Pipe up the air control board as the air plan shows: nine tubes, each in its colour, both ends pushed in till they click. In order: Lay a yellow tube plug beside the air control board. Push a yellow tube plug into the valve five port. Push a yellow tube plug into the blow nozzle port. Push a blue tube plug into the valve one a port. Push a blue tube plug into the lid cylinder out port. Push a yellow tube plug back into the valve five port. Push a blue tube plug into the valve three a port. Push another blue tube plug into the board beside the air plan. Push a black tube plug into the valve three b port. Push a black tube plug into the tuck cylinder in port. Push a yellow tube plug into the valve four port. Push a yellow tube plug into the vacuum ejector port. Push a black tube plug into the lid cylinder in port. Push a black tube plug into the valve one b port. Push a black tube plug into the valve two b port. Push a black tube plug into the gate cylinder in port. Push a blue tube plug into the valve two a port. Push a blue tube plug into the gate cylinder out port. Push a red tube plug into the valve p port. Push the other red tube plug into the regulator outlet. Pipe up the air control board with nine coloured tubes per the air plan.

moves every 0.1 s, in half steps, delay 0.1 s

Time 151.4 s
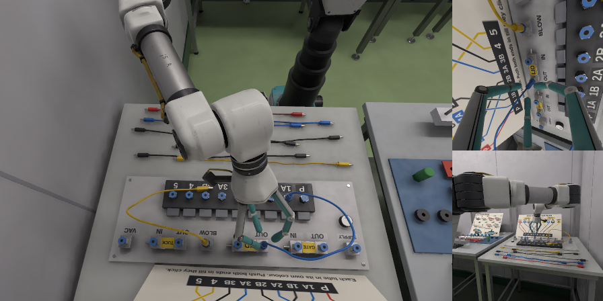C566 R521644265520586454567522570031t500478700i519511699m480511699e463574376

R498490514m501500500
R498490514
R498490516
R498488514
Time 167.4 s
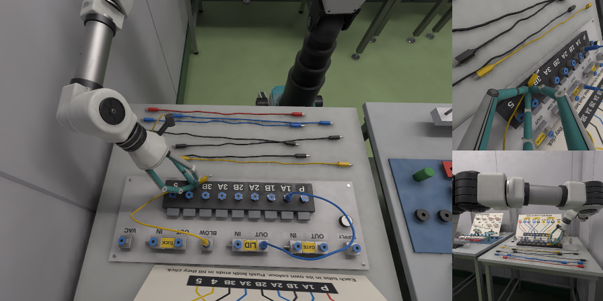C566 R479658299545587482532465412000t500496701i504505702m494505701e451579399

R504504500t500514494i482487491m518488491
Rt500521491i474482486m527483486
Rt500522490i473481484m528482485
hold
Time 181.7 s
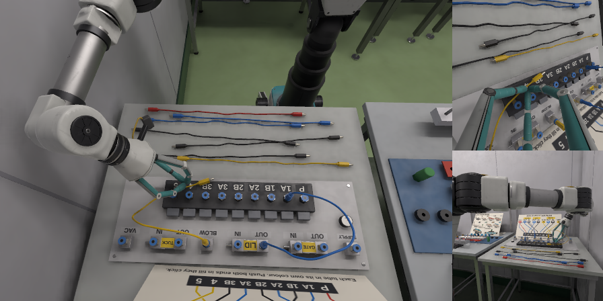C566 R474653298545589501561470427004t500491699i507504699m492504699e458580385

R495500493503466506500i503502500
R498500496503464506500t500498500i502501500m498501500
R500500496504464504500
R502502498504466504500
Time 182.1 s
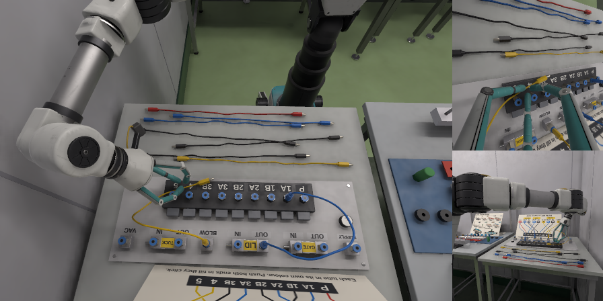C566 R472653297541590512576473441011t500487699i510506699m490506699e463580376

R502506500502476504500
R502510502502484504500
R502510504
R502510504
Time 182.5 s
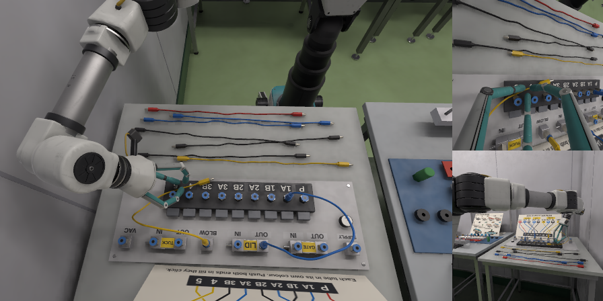C566 R472655297538591517582475449012t500487699i510506699m489506699e466580372

R502504504500500500500
R502500504
hold
hold
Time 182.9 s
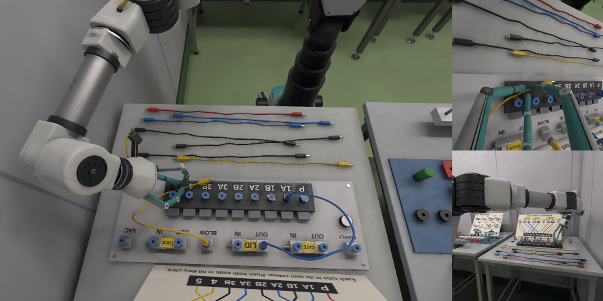C566 R472656297538591517583475450012t500487699i510506699m489506699e467581372

hold
R504498502
R504500502
R504504500
R504506500
R504506500
R504506502
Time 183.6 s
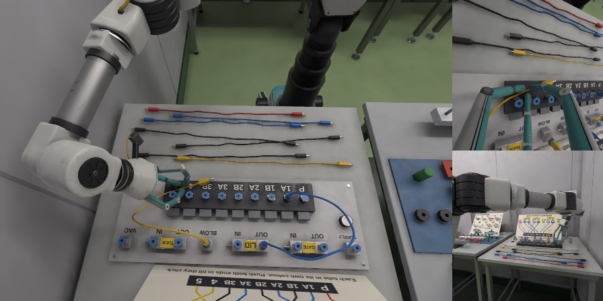C566 R472657297538591517583475450012t500487699i510506699m489506699e467582371

R504504502
hold
hold
R504496502
Rt500499501
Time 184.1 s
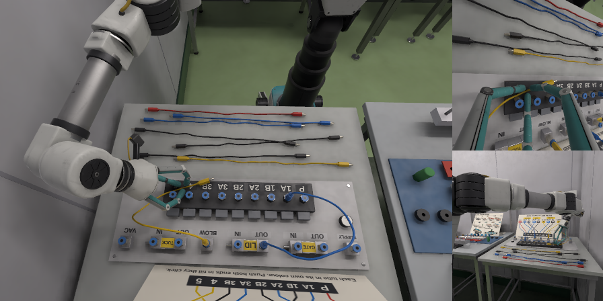C566 R472658297538591517583475450012t500487699i510506699m489506699e467582371

hold
R502498504
R502498504
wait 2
R503496506
R505496511500500498500
R505494513498502496500
R506496517
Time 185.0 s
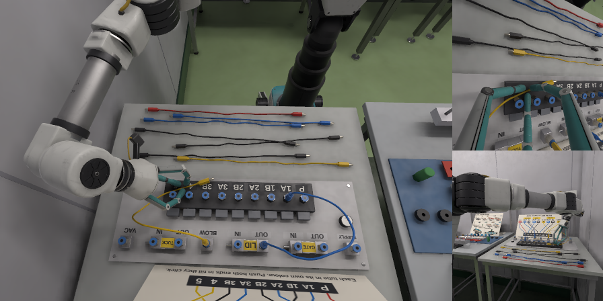C566 R472658298538591517583475450012t500488700i510506699m489506699e466582372

R506496517499502494500t500499500
R508496517499502494500
R506498515497506492500t500500499
R506498515495512491500
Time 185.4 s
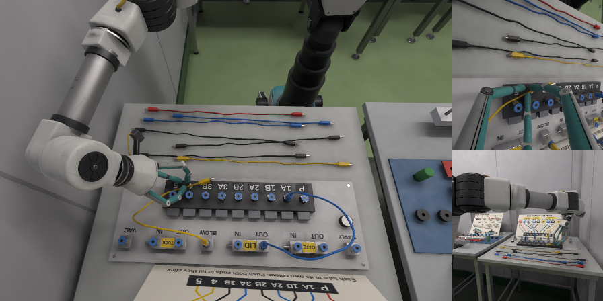C566 R473658299541590516581472449012t500487700i510506699m489506699e465582374

R506498515495516489500t500501500
R506498515493518487500
R509498513493518487500
R507498513493520487500
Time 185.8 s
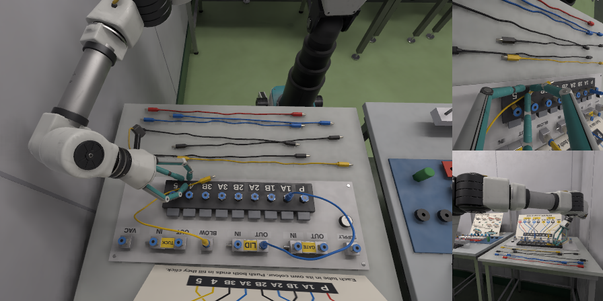C566 R474658301547588511575466444012t500487699i510506699m489506699e461583380

R509496511493520487500
R509498511493520487500
R509500511493520487500
R511500511493520487500
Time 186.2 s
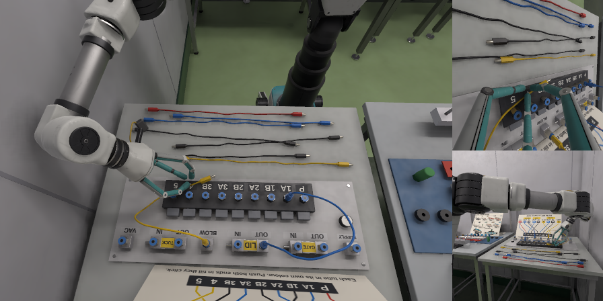C566 R476658302555584501565458436012t500488699i510506699m489506699e456584389

R513500510493520489500
R513500508493516489500
R511498507495514491500
R507498505497510494500
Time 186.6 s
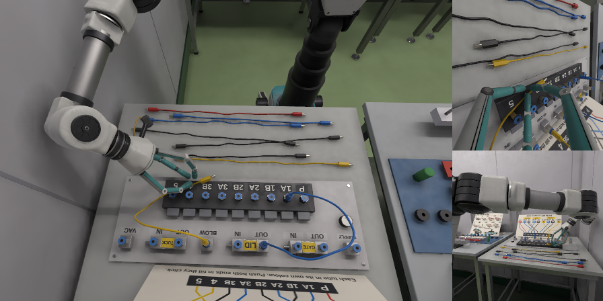C566 R478658303560580492555452432012t500488699i510506699m489506699e453585396

hold
hold
hold
hold
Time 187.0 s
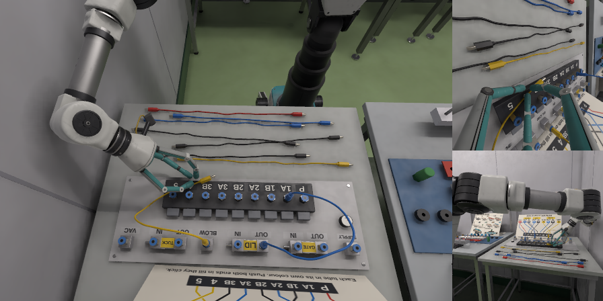C566 R478658303561579489551450430012t500488699i510506699m489506699e453585397

hold
R502494502498502500500
R502492502498504498500
R502490502497506494500
R502490502497510492500
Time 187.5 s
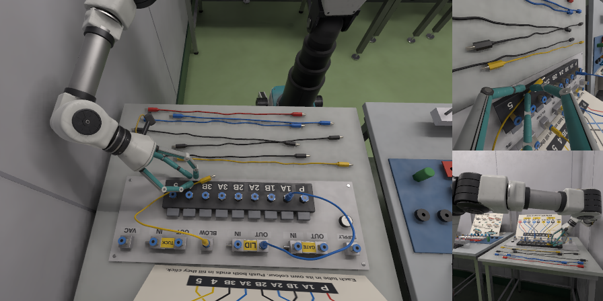C566 R478657303562578487549449430012t500488699i510506699m489506699e452585398

R502492500495514489500
R502494500493518487500
R504494500494520483500
R508496499492520483500
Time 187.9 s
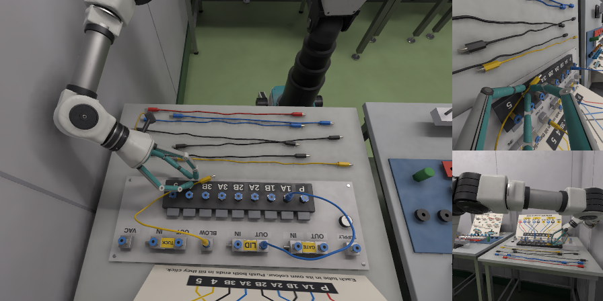C566 R478656302565573479539444427012t500488699i510506699m489506699e451585402

R510496499492520483500
R512498499492518485500
R512496499493516487500
R510498499495512489500
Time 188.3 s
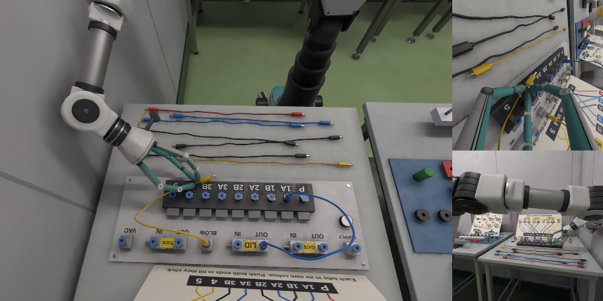C566 R480656301569565469526438426012t500488699i510506699m489506699e449585407

R508498499497508494500
hold
hold
hold
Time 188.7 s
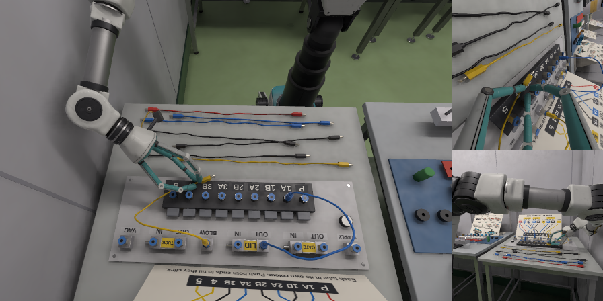C566 R481656300570563466521436426012t500488699i510506699m489506699e449584409

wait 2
R504498504504502500500
R506500505508506499500
R507502505512508499500
R508504503514510500500
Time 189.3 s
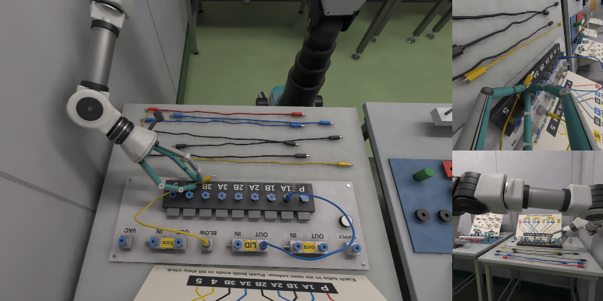C566 R481656300569564466520438424012t500488699i510506699m489506699e449584409

R508504503514508502500
R506504503
R504502502504502500500
R502502502t500499500
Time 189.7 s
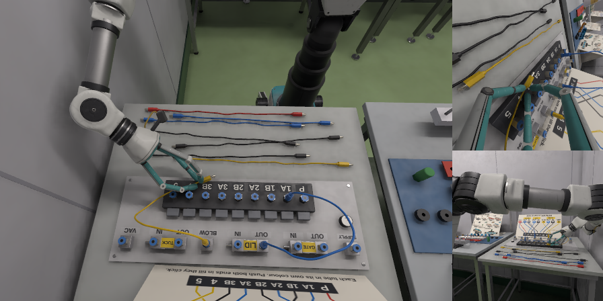C566 R482658301568566468517444419011t500488699i510506699m489506699e449584408

R502502502
R502496502
Rt500497501
hold
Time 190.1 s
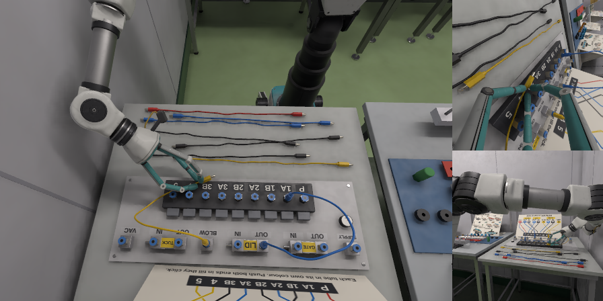C566 R482658301568566468517444419011t500489699i510506699m489506699e449584408

Rt500497501
Rt500497501
hold
Rt500497501
R502500502
Rt500499501
R500502502t500504500i497498500m504498500
R500504502t500504500
R502504500t500505500i497498500m504498500
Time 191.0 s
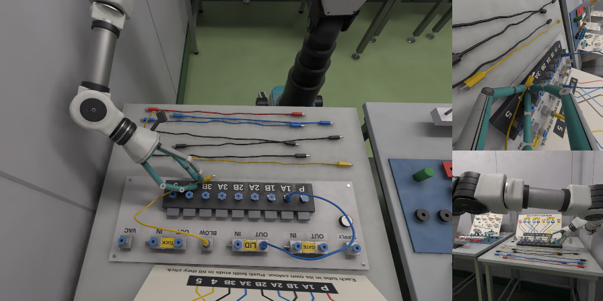C566 R482658301568566468517444419009t500490699i510506699m490506699e449584408

R502504502t500504500i501500500m504498500
Rt500505500
Rt500505500m504497500
Rt500505500i500499500m505496500
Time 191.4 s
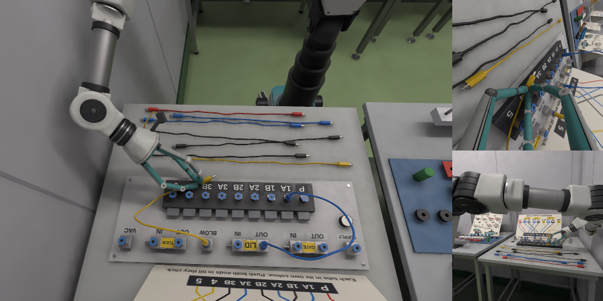C566 R481658301568566468517443419004t500495700i510506700m494505700e449585408

R504500500t500506500i500499500
Rm507494498
Rt500505498i496497499m507494497
Rt500510495i489493496m514490493
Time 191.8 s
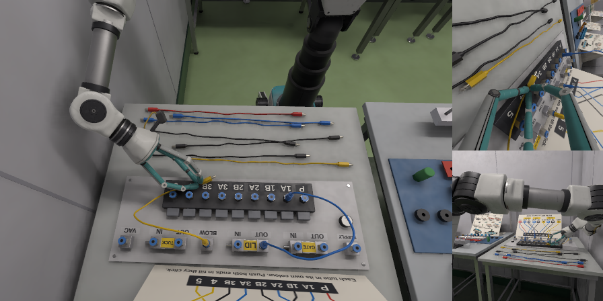C566 R481659301568566468517443419003t500497701i511507700m494506702e449585408

hold
hold
Rt500508497m511489495
Rt500509497i491493497m512488494
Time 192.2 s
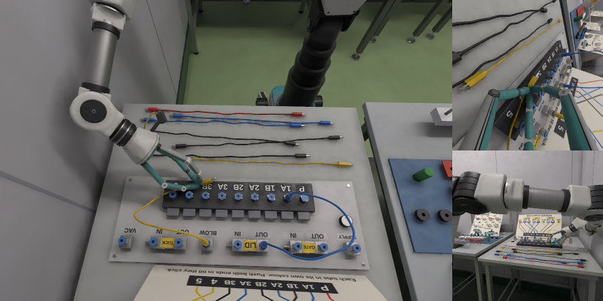C566 R481658301568566468517443419000t500499699i508506699m497507701e449585408

R504496502t500510496i490492496m514488493
R504490504t500509495i488491495m515487492
R503484506t500510495i487491495m516486492
R501478506t500510497i492493497m513488494
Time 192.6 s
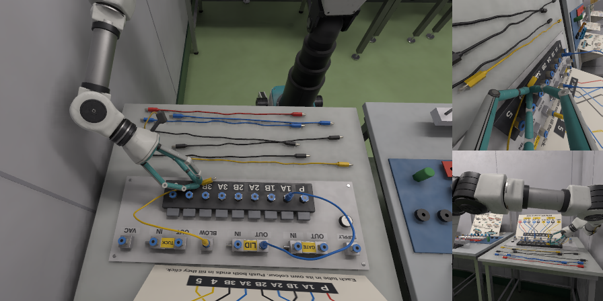C566 R482658301568566468517444419000t500499699i507506699m497506700e449585408

R501474506t500507497i493495497m511490494
R502474504t500509497i491494497m513489494
R504474504t500510496i490494496m514489493
R502476504t500511495i488493495m516488492
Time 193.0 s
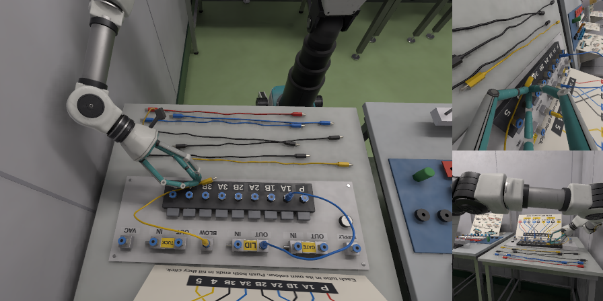C566 R481655301568566468517444419000t500498699i507504699m497505700e449583409

R502482504t500513495i487492494m517487492
R502488502t500513494i486492493m518486490
Rt500514494i485491493m519486490
Rt500515493i483490492m521485489
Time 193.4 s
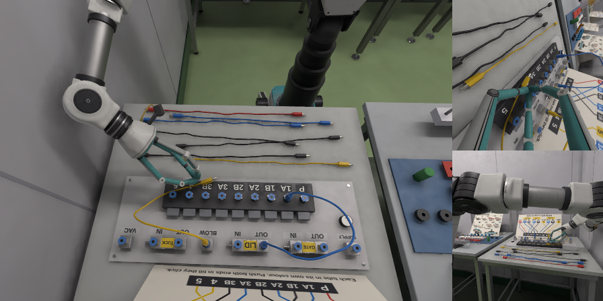C566 R481652302568566468517444419000t500498699i506504698m497505700e448583410

Rt500517493i482490491m522484488
Ri481489490m523483487
Rt500518492i480488490m524483486
Rt500519492i479488490m525482486
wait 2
R506496503500496502500t500516493i483490492m521484488
R507496505499490506500t500515494i484491493m520485490
R514496504499484510500t500509496i488493495m514489492
R516496504496480514500t500501499i495497499m504494497
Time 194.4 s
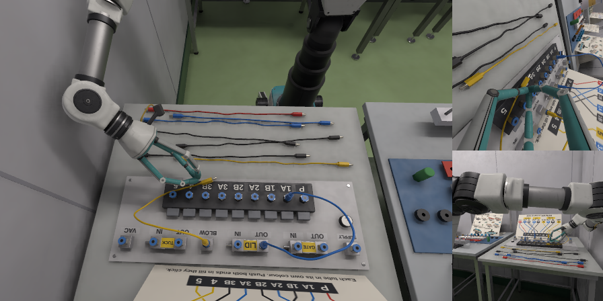C566 R482652302568567470520444420000t500498699i506503698m497505700e449583409

R518496502496476516500t500490500i505503501m492501499
R518498504496472516500t500496500i501501501m496500499
R518498504496472516500t500492501i505504501m493503500
R518500504496470518500t500496501i503502501m496502501
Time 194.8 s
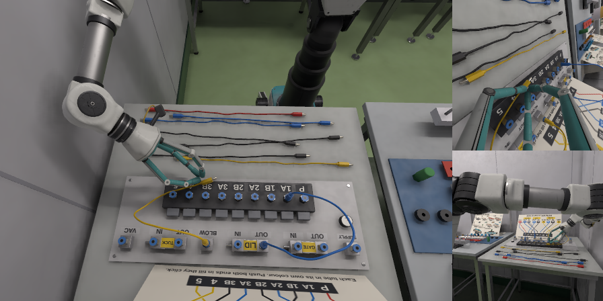C566 R484652303565572478536444425006t500491699i508505699m492505699e450583405

R514500502498472518500t500491500i507504500m492504500
R512500501498470518500t500498500i502501500m498501500
R510502499498470518500t500495500i505503500m495503500
R508504501496472518500t500491500i508505500m492505500
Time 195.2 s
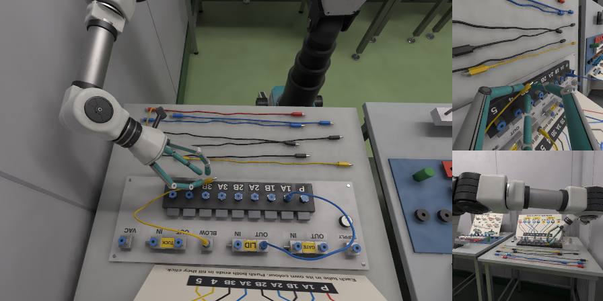C566 R486653303561578487553447433019t500484700i514508700m486508699e452584400

R506508503496480514500i509505500
R504512504t500494500m495503500
R504512502i502501500
R502512502
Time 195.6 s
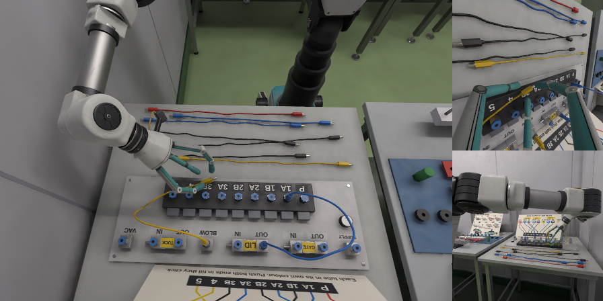C566 R486655303557582492563450441039t500474700i523513700m478513700e452584397

hold
hold
hold
hold
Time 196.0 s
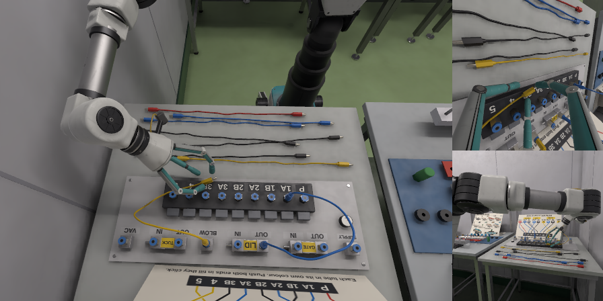C566 R486657303557582492564450441039t500474700i523513700m478513700e452585397

hold
R504498502
R506500503
R506502501
R504502500
R504504500
R504504502
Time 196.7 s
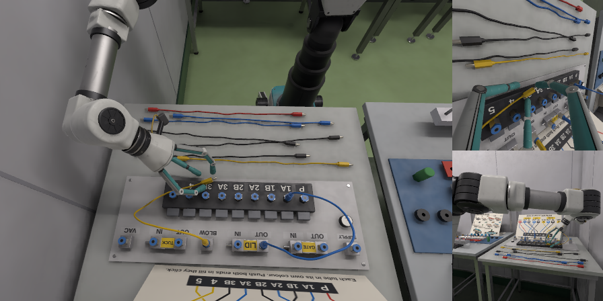C566 R486658303557582492564450441039t500474700i523513700m478513700e453585397

hold
R504500502
hold
hold
hold
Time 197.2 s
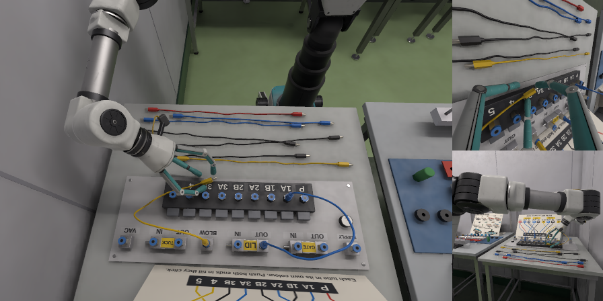C566 R487659303557582492563450441039t500474700i523513700m478513700e453585397

R502498504
R503498508500500498500
R503498510
R503498512498500496500
R502498514498500496500
R502498516498500496500
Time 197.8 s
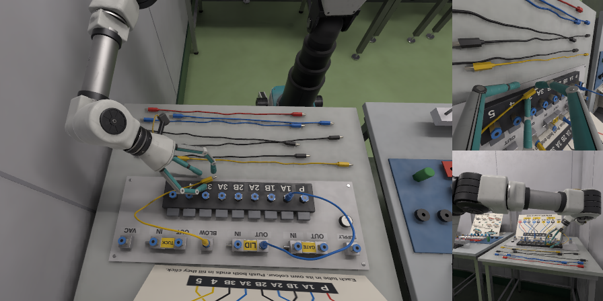C566 R487659304558581492563450441039t500474700i523513700m478513700e452585398

R502498516498500496500
R502498516498500496500
R502498516498502496500
R502498514500502496500
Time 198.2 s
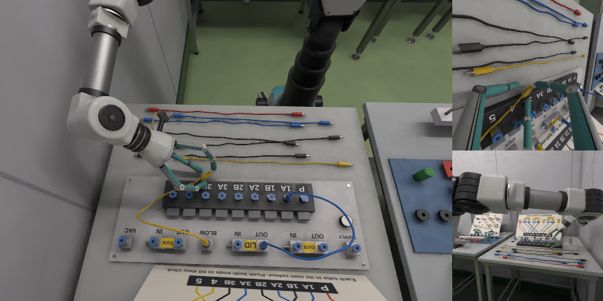C566 R487659307560580491561447441039t500474700i523513700m478513700e451585401

R502498514500502496500
R501498512500500496500
R501498510
hold
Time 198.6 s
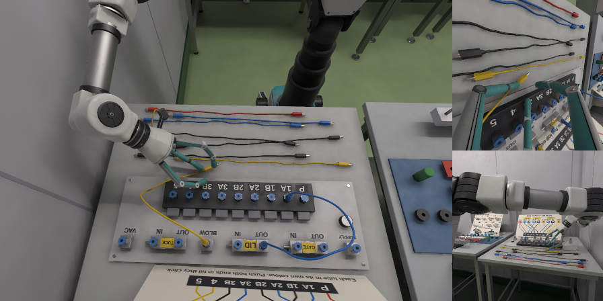C566 R487659309562578491560446441039t500474700i523513700m478513700e451585403

hold
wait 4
R502496504500502498500t500503499i496498499m504498499
R497494506500506498500t500508498i490495497m509495497
R495492507502512496500t500504500i497498500m503498500
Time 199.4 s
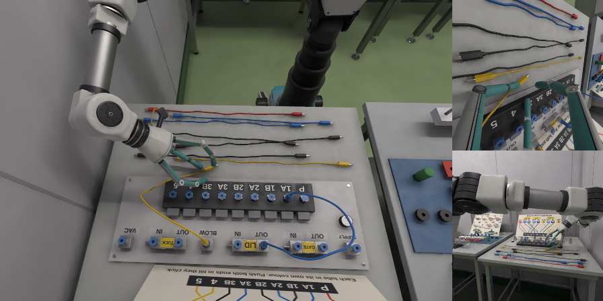C566 R487659309562578491559446441038t500474699i522513699m478513699e450585403

R493490507502516496500t500504499i495497499m505497499
R491490507505518494500t500500501i501500502m499500502
R489492509505520493500i499499500m500499500
R489496509505520493500t500506499i493496498m506496498
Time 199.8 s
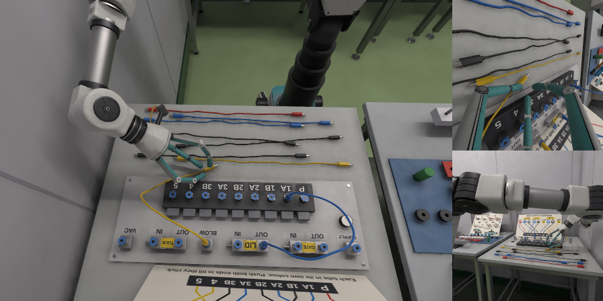C566 R486658310563576487552445434025t500480699i516509699m484509699e449583407

R491502509503516494500t500502500i498499500m502499500
R491504509502514496500t500503500i498499501m502499501
R493506507502510496500t500502501i500500502m501500502
R495508507502510498500
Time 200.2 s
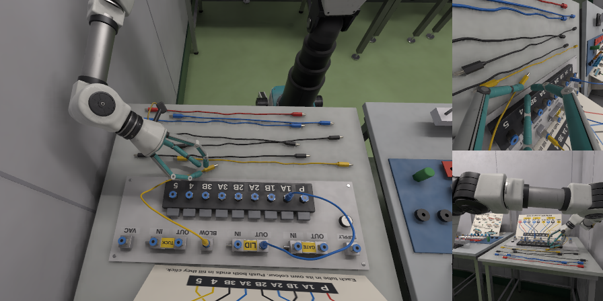C566 R484658311564574482543445429018t500484699i513507699m487507699e448583410

R497510506502508498500t500504500i498499500m503499500
R497510506t500504499i493496498m506497498
R497508506500504498500t500510496i485492494m514492494
R498504504500504498500t500501500i498499499m502499499
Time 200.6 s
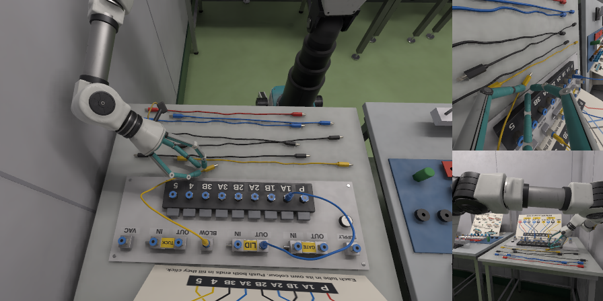C566 R483660311565574480540446426006t500489698i507504698m492505698e448583411

Rt500497502i505503502m495503502
hold
hold
hold
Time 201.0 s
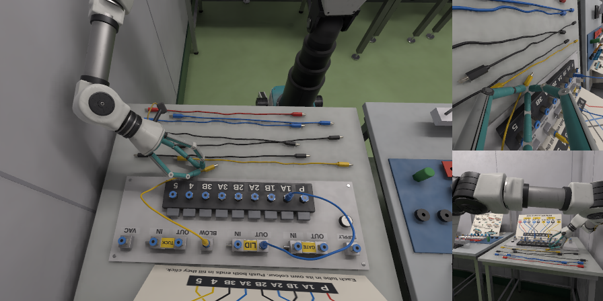C566 R482661311565573480538445425010t500488699i510505699m490506699e448583411

R502498502
R502502502
R500506502500500502500
R500510502
R500510502500498502500
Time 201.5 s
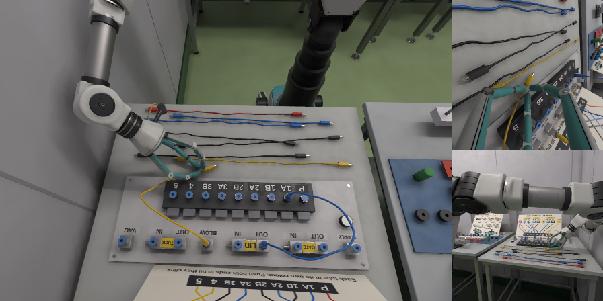C566 R482662311564574480539446425010t500488699i510505699m490506699e448583411

R502508502
R502504500
hold
R502500502
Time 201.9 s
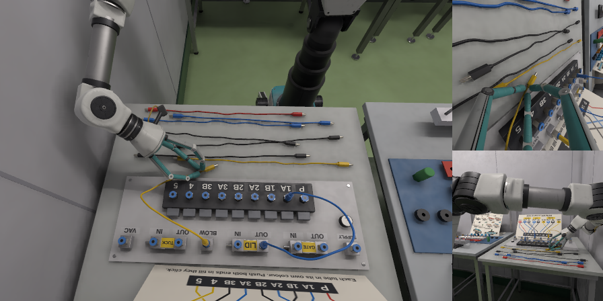C566 R482664311564574480539446426010t500488699i510505699m490506699e448584410

R504500502
R504502502
hold
R502502502
R502496502m499499501
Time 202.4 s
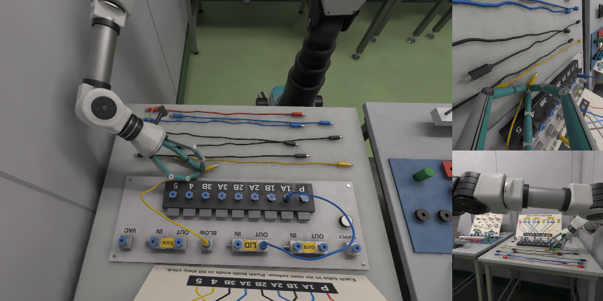C566 R482664311564574480539446426010t500489699i510505699m491507699e448584410

hold
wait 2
Rm498499500
hold
R504496500502502500500
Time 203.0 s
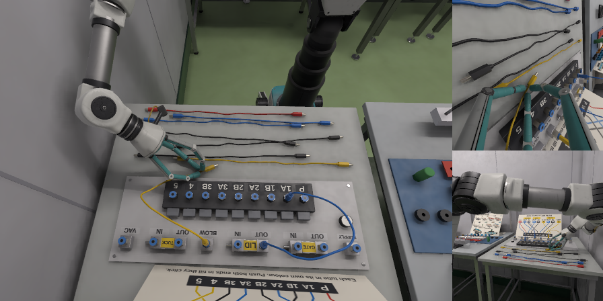C566 R482664311564574480539446426010t500488699i510505699m490506700e448584410

R504496500504506500500
R506496499506510501500
R506496499508514499500
R506496499508518499500
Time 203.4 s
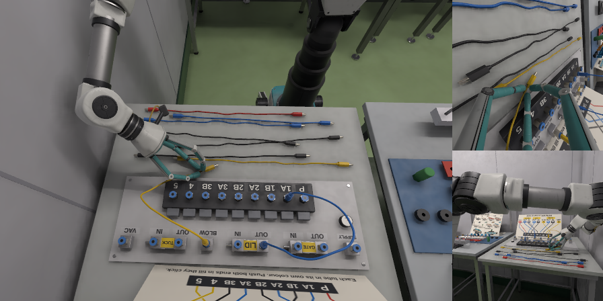C566 R482664311563575479536448423010t500488699i510505699m490505699e448583411

R506496501510522499500
R506496501512524499500
R506496501512524499500
R508496499512522499500m498500501
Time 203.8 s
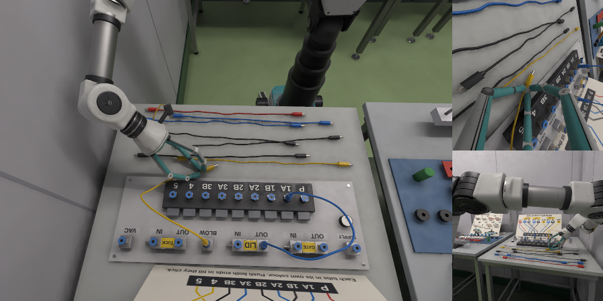C566 R483663311561576476526452416010t500488699i510505699m490506699e448583412

R508496501512522499500
R506498501512522499500
R504498502512524499500
R504498500508520499500m498501500
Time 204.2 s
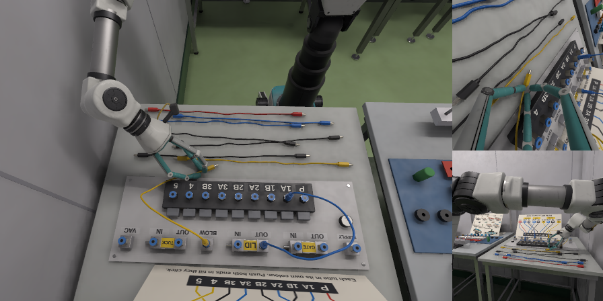C566 R483663310558577474515458410010t500488699i510505699m489505700e448582414

R504500502m500501499
R504502502
R502504502
Rm501500500
